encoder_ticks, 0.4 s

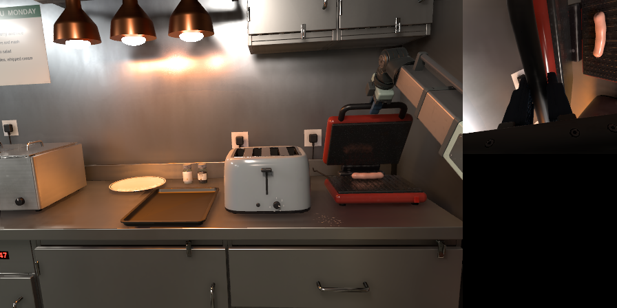R joints 84 119 116 119 -5 -71 -84, 120 -803 329, 1 -75 -67, 0 67 -75, 22. Camera 502 412 399, 10 -98 -18, -99 -9 -5
3002,3400,116,119,1996,1243,1089,22

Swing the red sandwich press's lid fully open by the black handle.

3008,3382,158,161,1992,1307,1086,18
